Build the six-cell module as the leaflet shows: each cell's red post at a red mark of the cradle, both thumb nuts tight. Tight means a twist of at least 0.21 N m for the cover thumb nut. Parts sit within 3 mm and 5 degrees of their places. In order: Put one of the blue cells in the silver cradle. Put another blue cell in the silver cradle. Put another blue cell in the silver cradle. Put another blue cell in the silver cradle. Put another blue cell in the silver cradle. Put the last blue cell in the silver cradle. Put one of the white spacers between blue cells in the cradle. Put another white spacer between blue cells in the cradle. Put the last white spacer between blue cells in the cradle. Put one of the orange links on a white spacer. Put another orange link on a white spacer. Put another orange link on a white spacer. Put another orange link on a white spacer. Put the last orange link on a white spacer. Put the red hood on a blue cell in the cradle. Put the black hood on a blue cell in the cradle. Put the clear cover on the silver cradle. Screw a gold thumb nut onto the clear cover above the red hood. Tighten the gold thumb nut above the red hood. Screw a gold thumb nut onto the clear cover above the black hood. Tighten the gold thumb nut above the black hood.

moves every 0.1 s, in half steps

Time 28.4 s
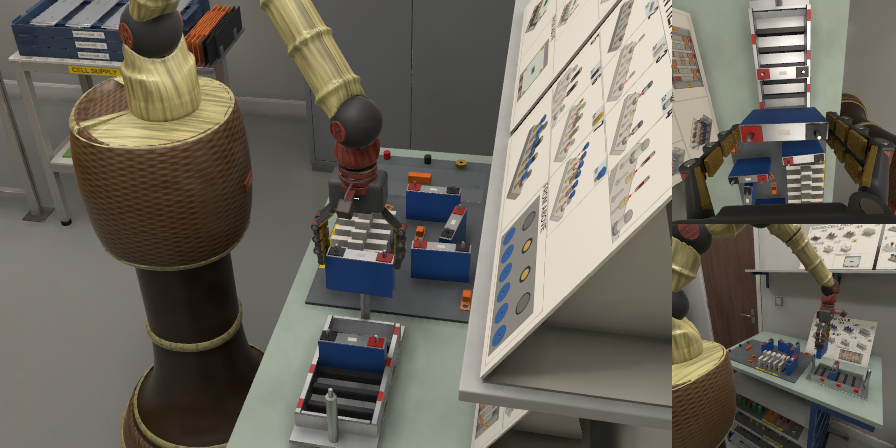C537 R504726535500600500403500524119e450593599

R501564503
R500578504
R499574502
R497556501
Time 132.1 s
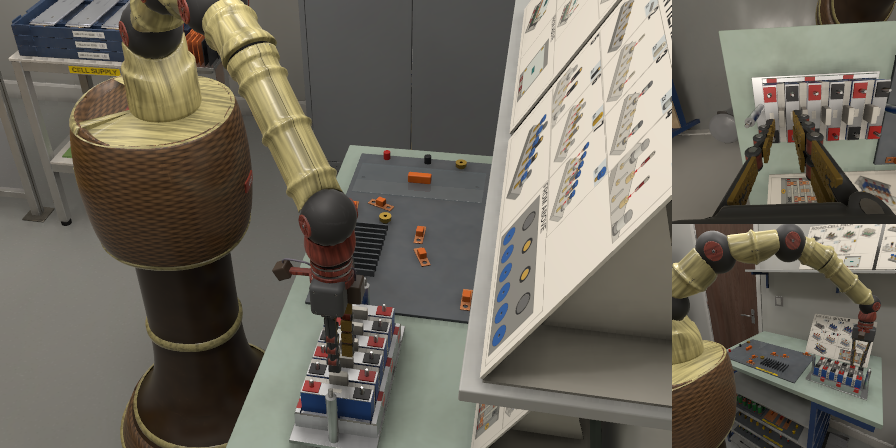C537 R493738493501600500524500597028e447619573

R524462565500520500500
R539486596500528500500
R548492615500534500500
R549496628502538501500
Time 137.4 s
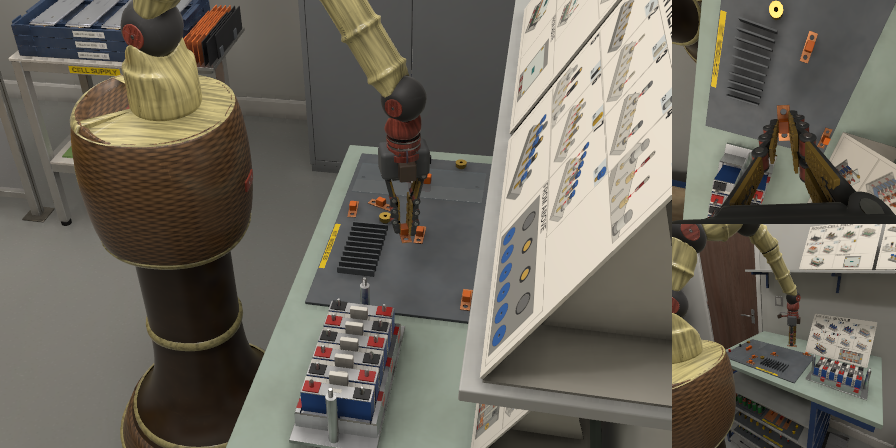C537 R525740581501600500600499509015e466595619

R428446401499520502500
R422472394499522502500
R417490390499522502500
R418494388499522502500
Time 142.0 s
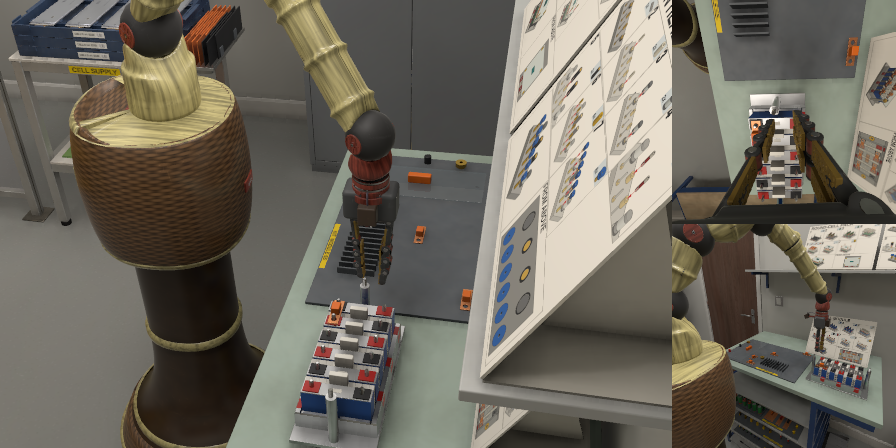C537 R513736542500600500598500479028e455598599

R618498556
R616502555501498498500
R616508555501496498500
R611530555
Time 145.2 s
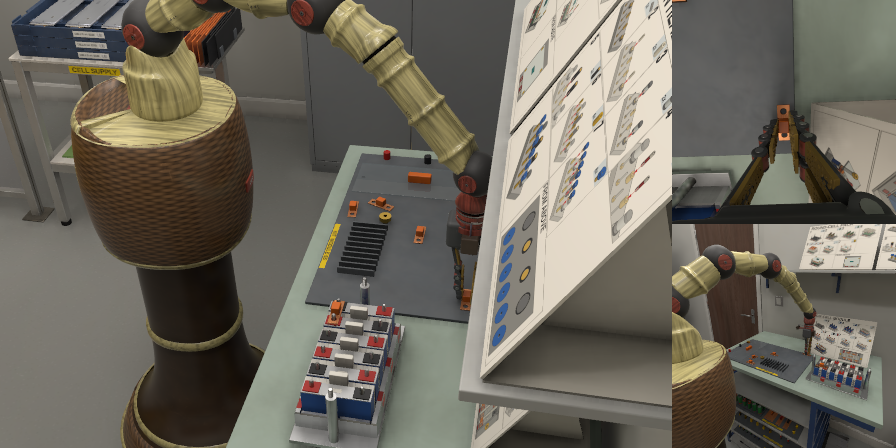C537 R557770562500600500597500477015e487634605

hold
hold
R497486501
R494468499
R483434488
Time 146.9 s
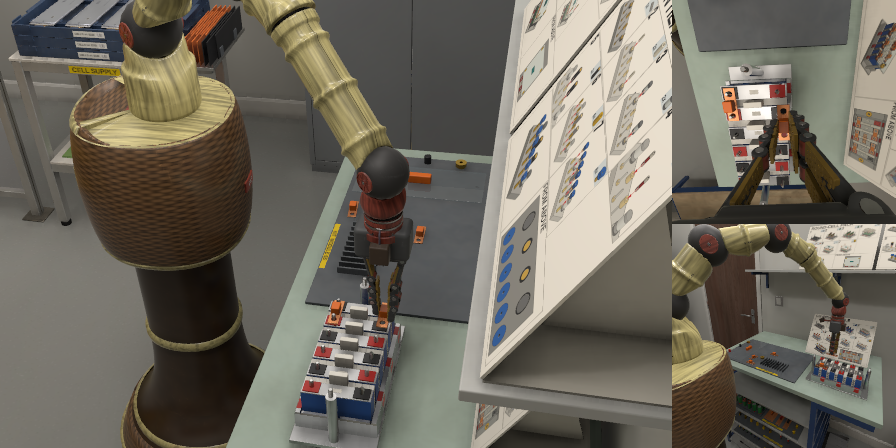C537 R513741520500600500597500477015e458611587

R485506489
R497508501
R498506504
R497502503
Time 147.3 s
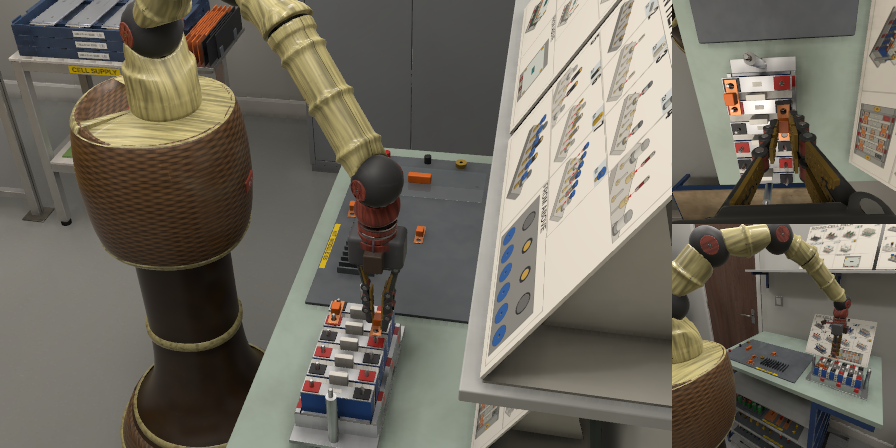C537 R511743518499600500597500477015e457612586

hold
hold
hold
hold
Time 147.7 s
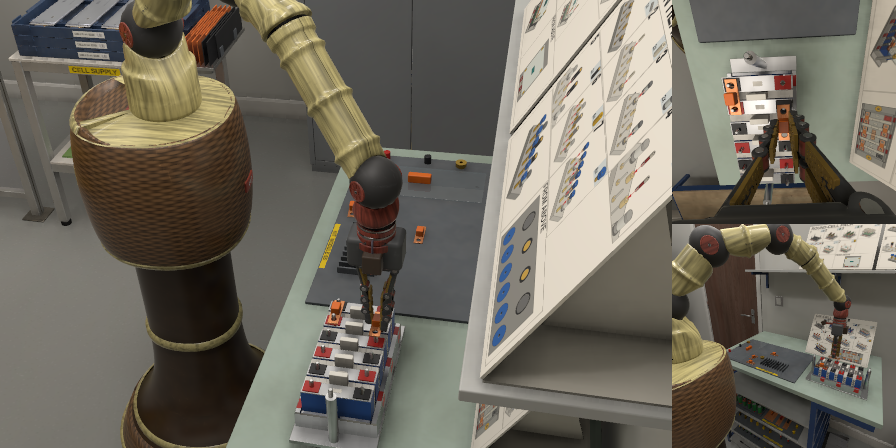C537 R511743518500600500597500477015e457612585

hold
hold
R500496504
hold
hold
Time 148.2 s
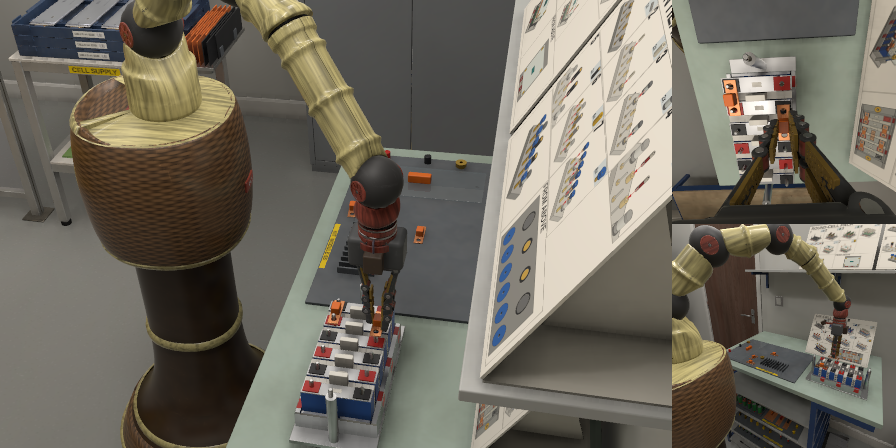C537 R511743519500600500597500477015e458612586

hold
R497500503
R497508503
R497518503
R499522502
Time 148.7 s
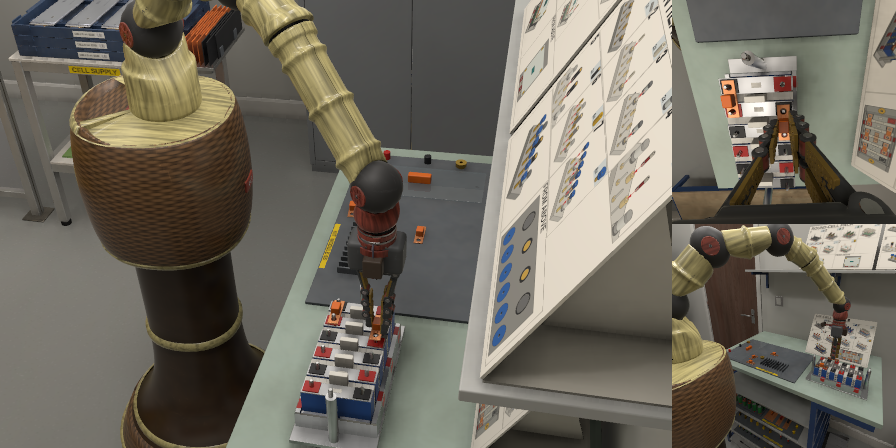C537 R511746519500600500597500477015e458614585

R499520502
R498514504
hold
hold
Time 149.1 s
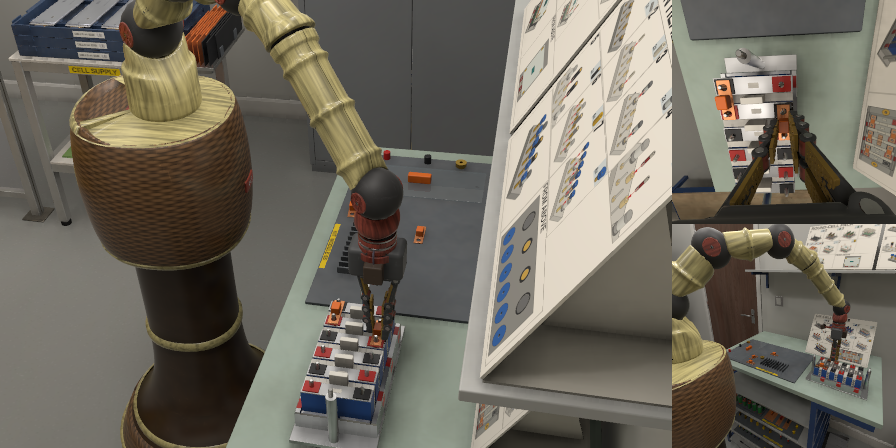C537 R511749518500600500597500477015e459616584

R497502503500500500510
R497502503500500500508
hold
hold
hold
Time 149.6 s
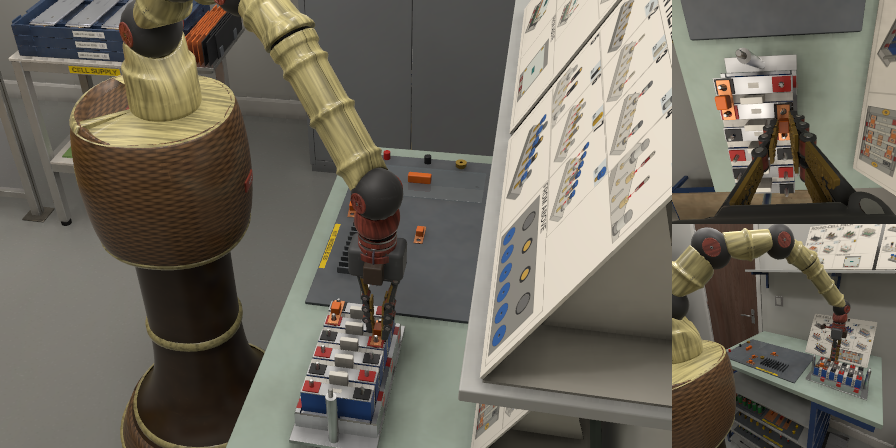C537 R511749518500600500597500477017e459616584

hold
hold
hold
hold
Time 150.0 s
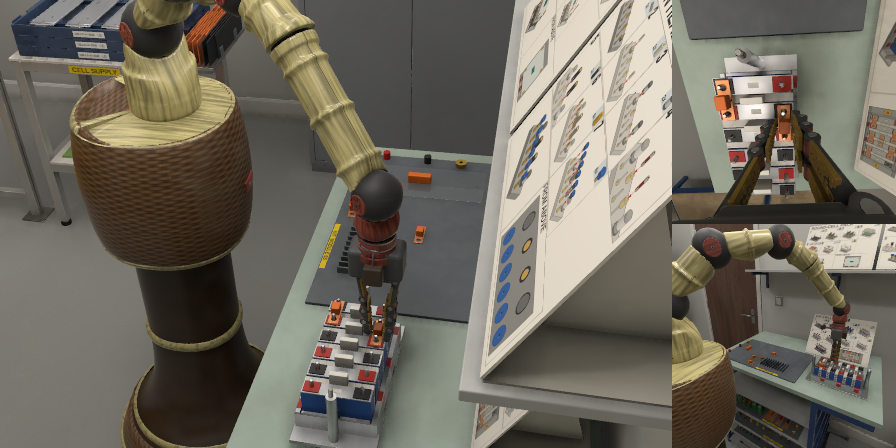C537 R511750518500600500597500477023e459616584

R498496504
hold
hold
R498480504
R500462509500500500505
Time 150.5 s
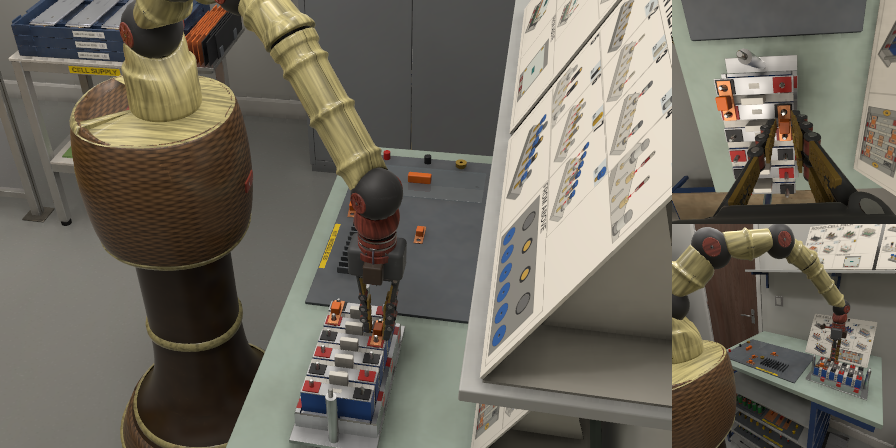C537 R511748519500600500597500477023e458615584

R506450527
R511452555
R523468588
R530484616
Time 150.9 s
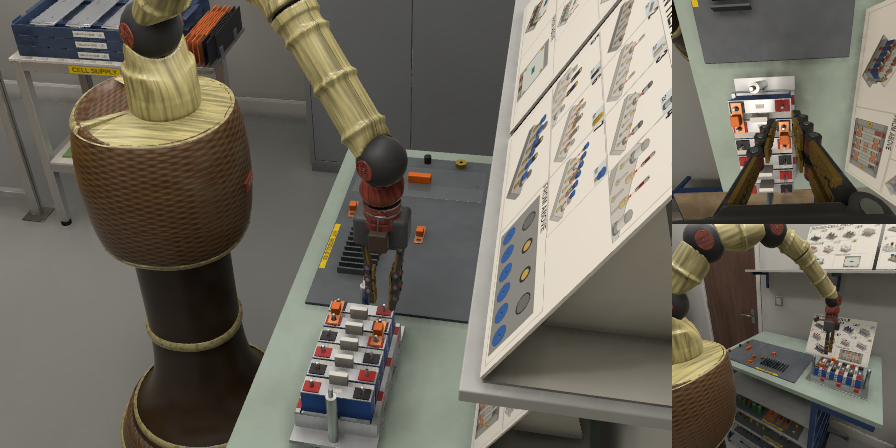C537 R514740532500600500597500477027e458607592

R536496633
R537496636
R534498637
R534498637
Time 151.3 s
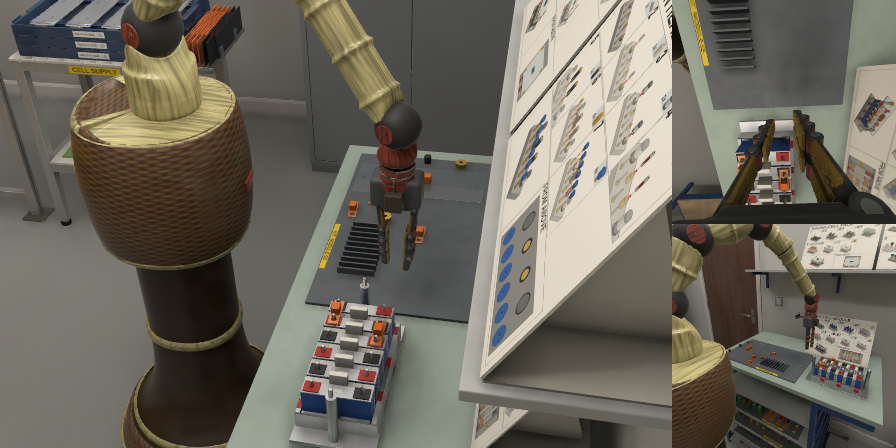C537 R522741560500600499597500477028e462599606

R535496635
R537496636
R537496636
R536498638
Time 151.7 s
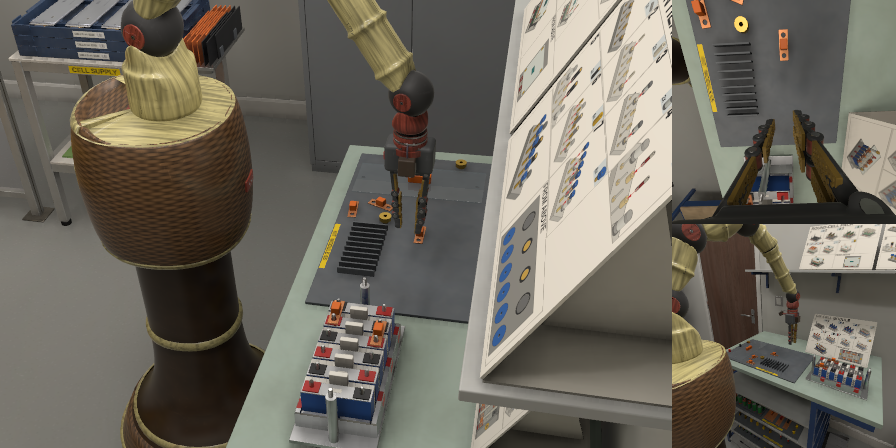C537 R530740588499600499597500477028e466595620

R535508635
R535520631501500498500
R529546613
R523566588
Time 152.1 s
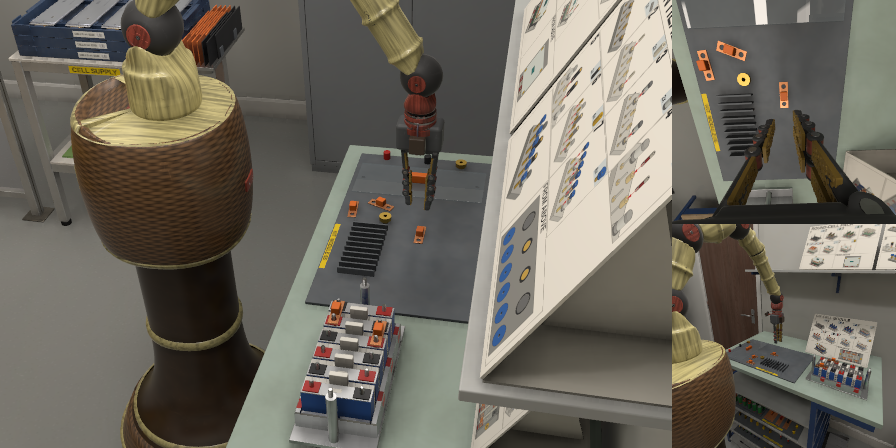C537 R537747613500600499597500477028e472596633

R513576551
R506570522
R500548504
R496524498
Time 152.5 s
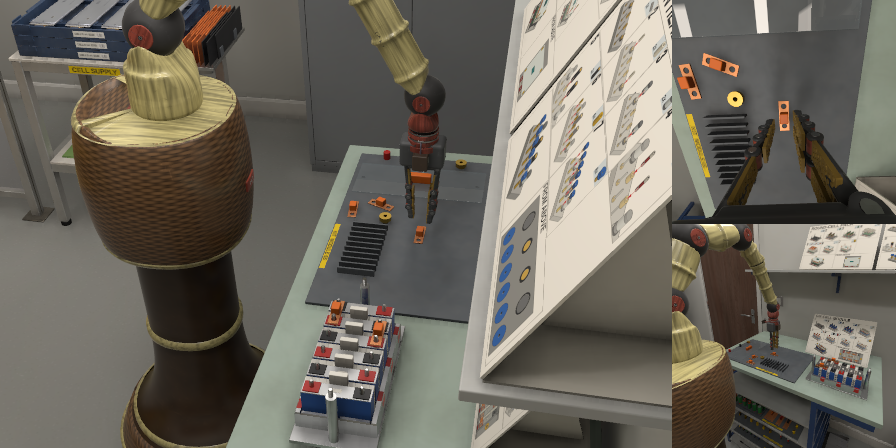C537 R539760618499600499597500477028e480605636

R497506497
hold
hold
hold
hold
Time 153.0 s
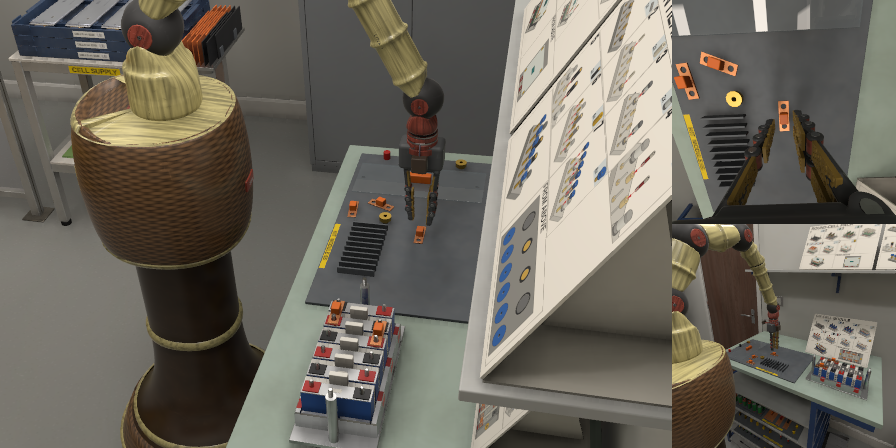C537 R539761618500600500597500477028e480606635

hold
R497498497
hold
hold
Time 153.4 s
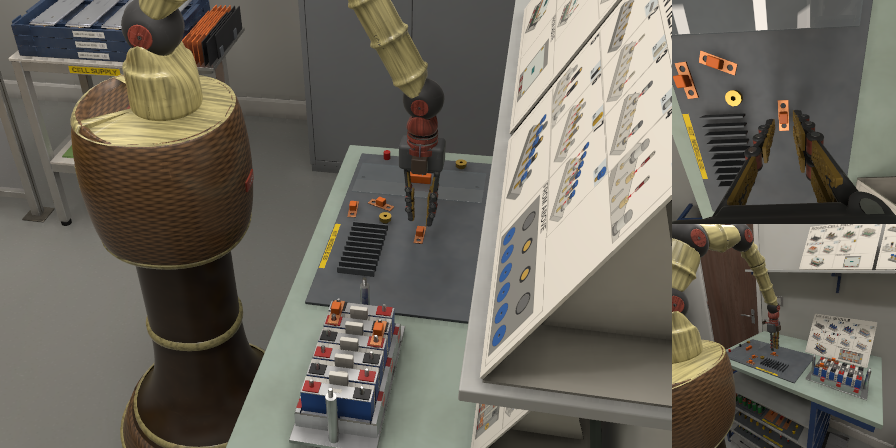C537 R539761617500600500597500477028e480606635

hold
R497502501
R497512501
R497528501
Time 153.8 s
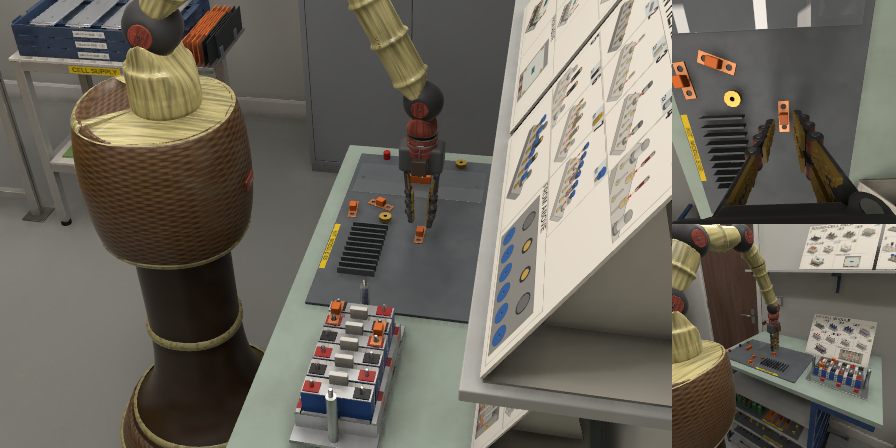C537 R538763617500600500597500477028e481607635

R498540499
R498534499
R498520499
R498506499
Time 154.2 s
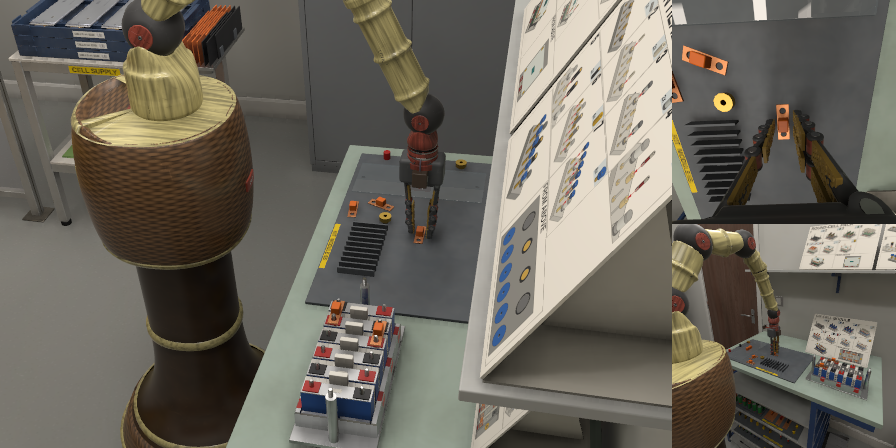C537 R539770617500600500597500477028e483612634

hold
hold
R497496501500500500472
hold
hold
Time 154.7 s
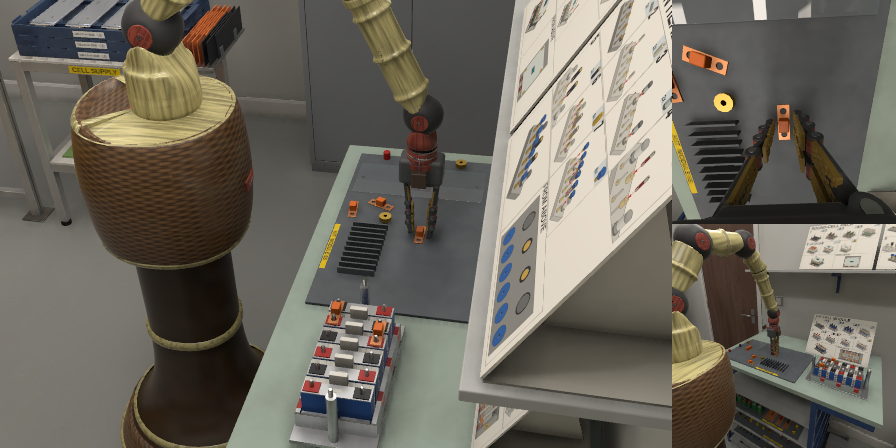C537 R539770617500600500597500477028e484612634

hold
hold
hold
hold
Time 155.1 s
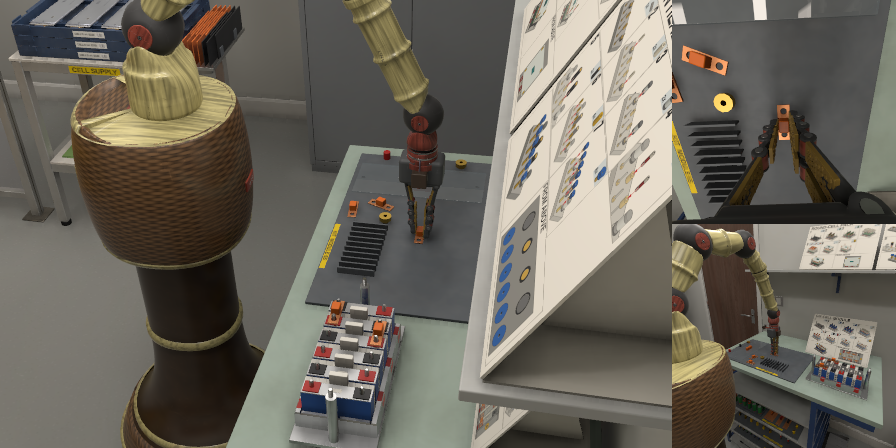C537 R539770617500600500597500477015e484612634

hold
hold
hold
R498486499
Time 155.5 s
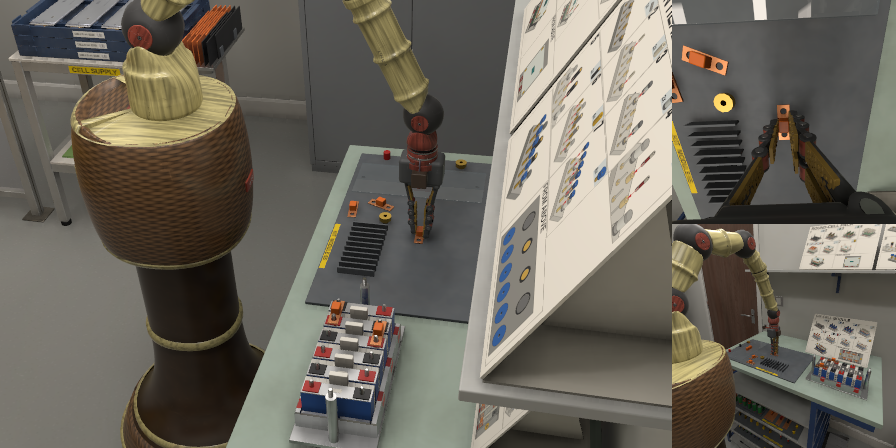C537 R539770617500600500597500477015e484612634

R495470496
R490438483
R480408465
R473392442
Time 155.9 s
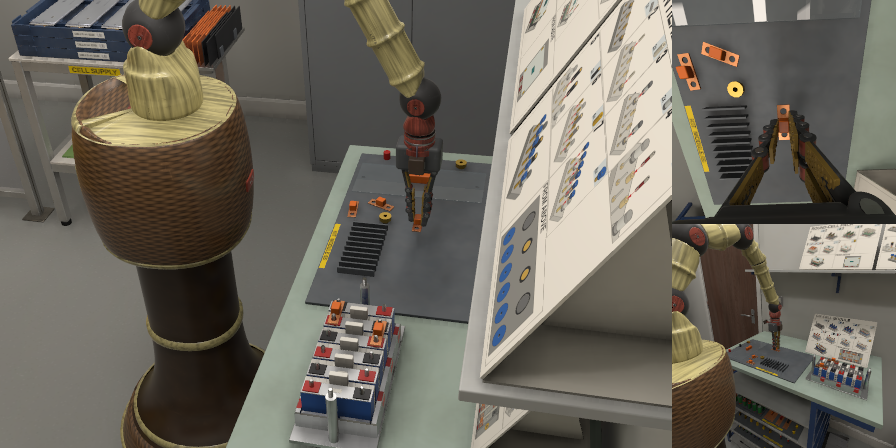C537 R536756613501600499597499477015e478604633

R461392424
R456400411
R453412403
R448438394
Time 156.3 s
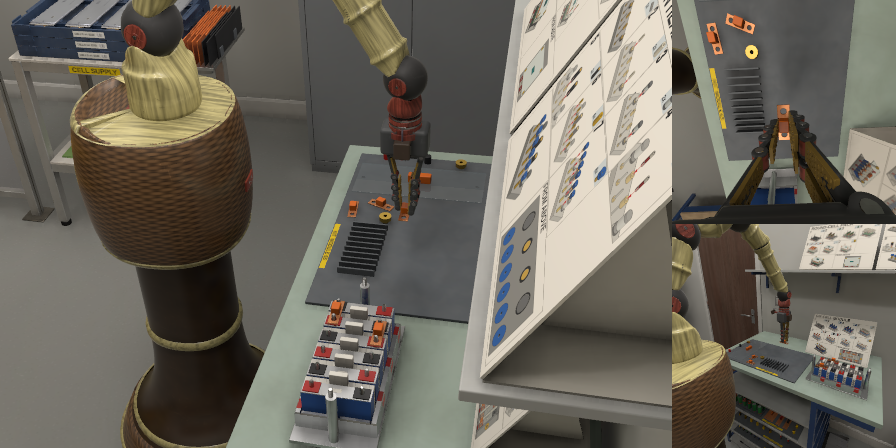C537 R527737594501600500597499477015e465591627

R444464388
R439484384
R441492380
R439496380
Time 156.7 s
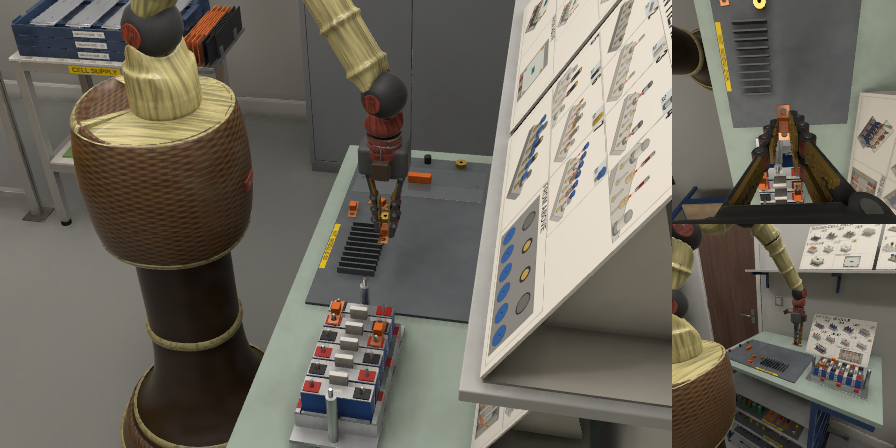C537 R516734570500600501597500477015e458590616

R437498379
R436498381
R438498381
R439496380
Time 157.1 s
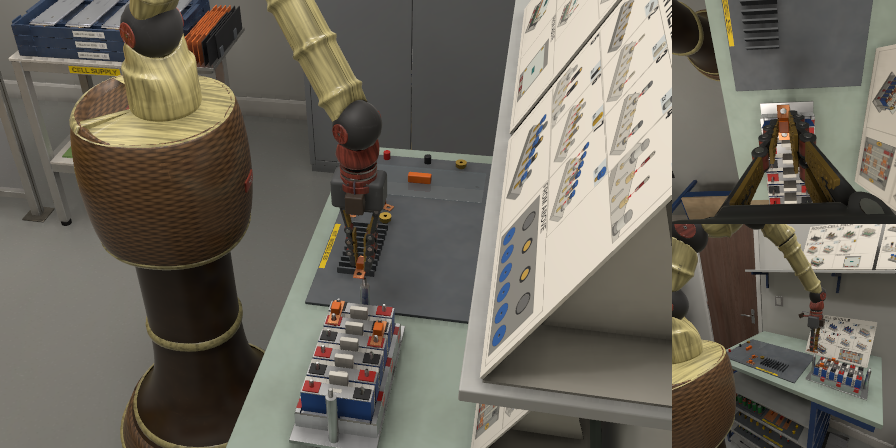C537 R503735545500600501597500477015e452593603

R439496380
R440496382
R442500387
R451502407
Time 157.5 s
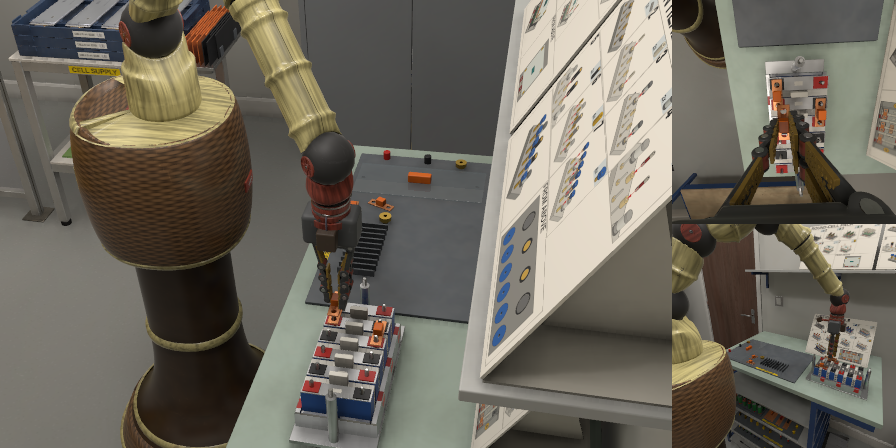C537 R491735521500600500597500477015e446599590

R462510431
R479524463
R489538486
R496536500
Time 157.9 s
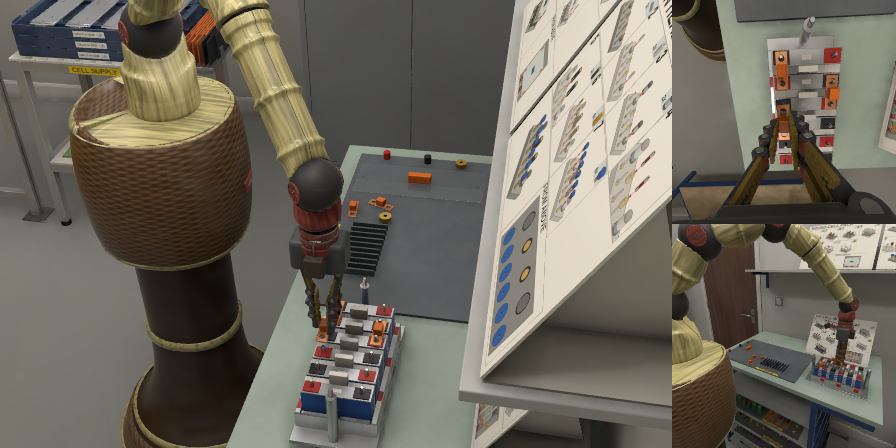C537 R487741513500600500597500477015e445605584

R499522502
hold
hold
hold
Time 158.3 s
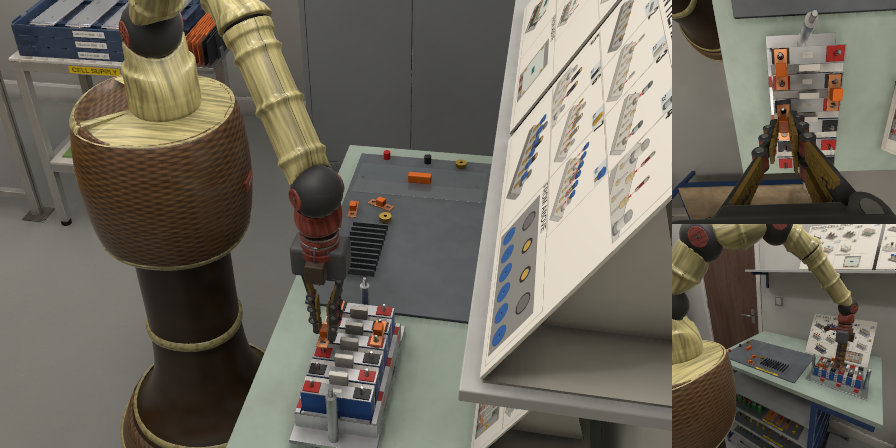C537 R488743513500600499597500477015e445607583

hold
hold
R499498502
R499500502500498500500
R497504503
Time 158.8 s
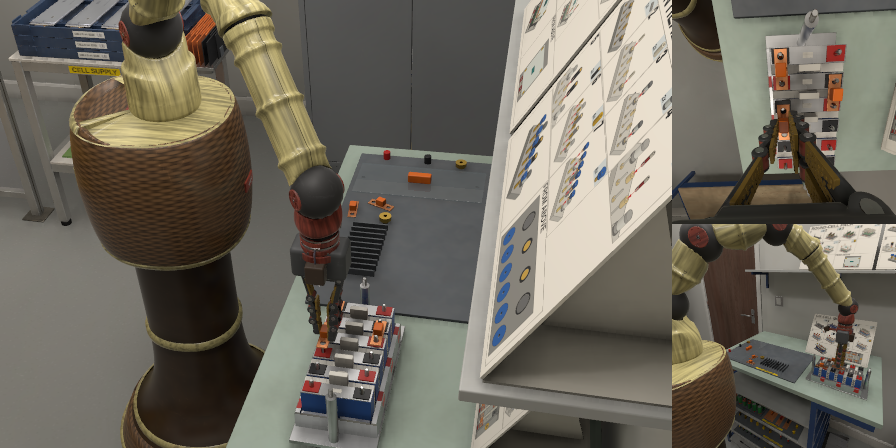C537 R488744513500600500597500477015e445607583

R497510503
R497520503
R497522501
R497516501
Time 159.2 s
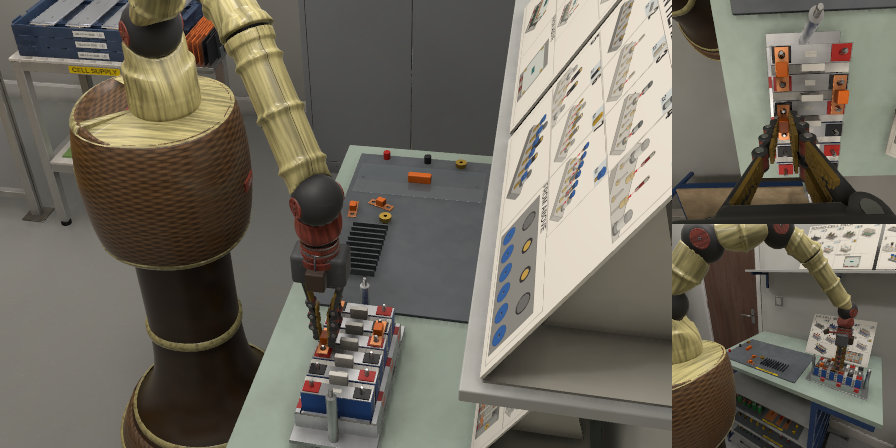C537 R487748513500600500597500478015e446610581

R499508502
hold
hold
hold
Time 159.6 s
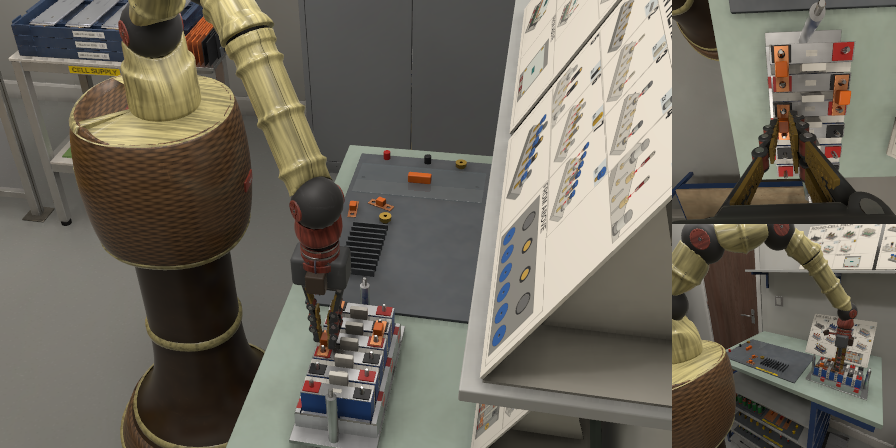C537 R487748513500600500597500478015e446610581

R497504501500500500510
R497504501500500500508
hold
hold
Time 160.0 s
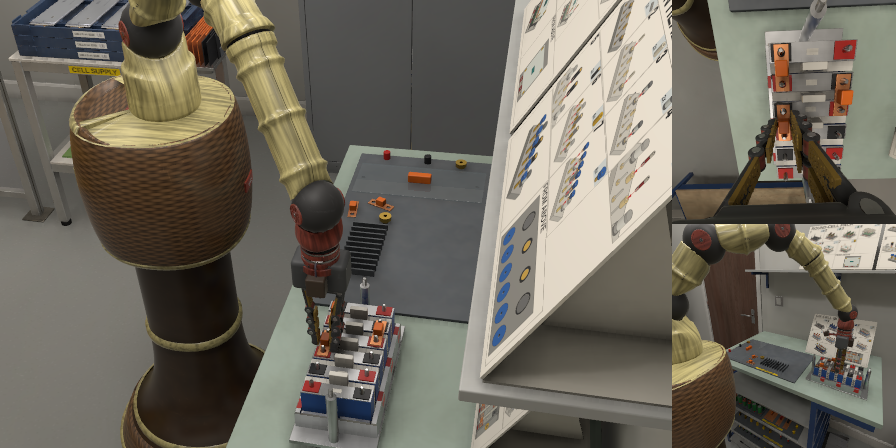C537 R487750513499600500597501478023e447611580

hold
R498492505
hold
hold
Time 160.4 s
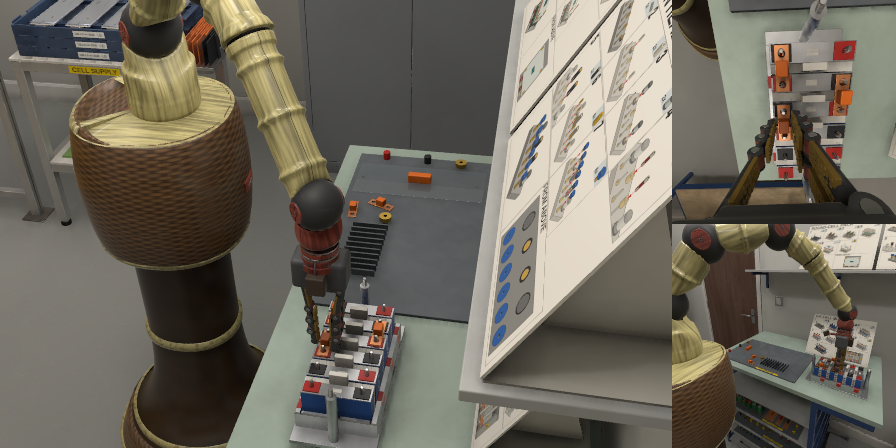C537 R487749513500600500597500478023e446610581

hold
hold
hold
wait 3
R498494505
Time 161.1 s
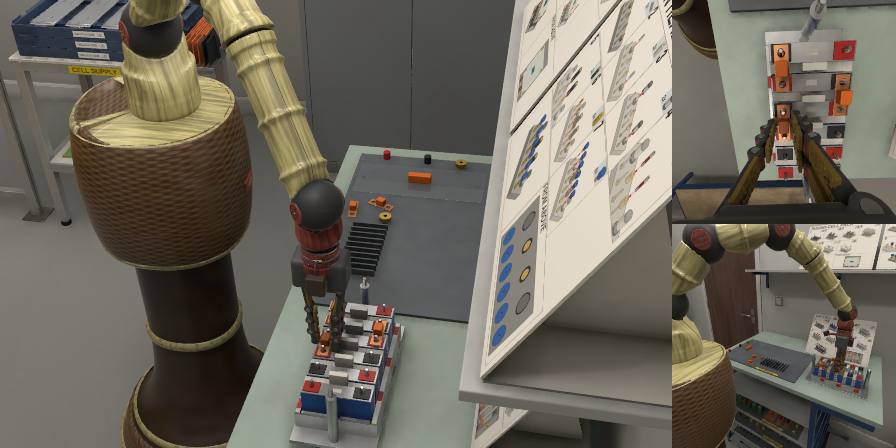C537 R487749513500600500597500478023e446611581

hold
R498494505
hold
hold
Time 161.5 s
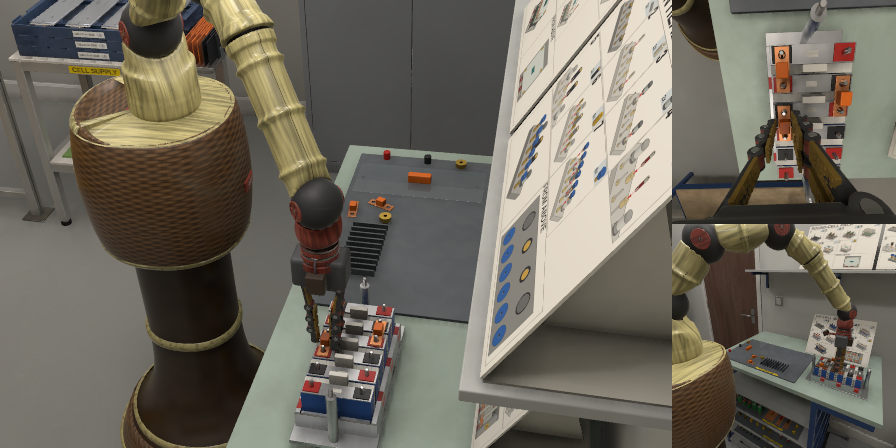C537 R487749514500600500597500478023e446610581

R499482502
R498466504500500500505
R499456517
R501462538
